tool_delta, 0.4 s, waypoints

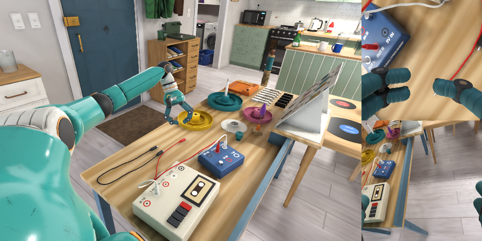R 251 174 34, 34 59 73, 81 22 -55, 126, tips 0 -75 146, 12 74 147, -12 74 147. L 22 469 740, 33 90 -29, -90 39 19, 24, tips 0 21 129, 12 -20 131, -12 -20 130. Base. Camera 607, 2 52 85, 100 -4 0

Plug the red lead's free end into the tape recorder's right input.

L467518506474486538501t500500500i500500500m500500500 B500500500
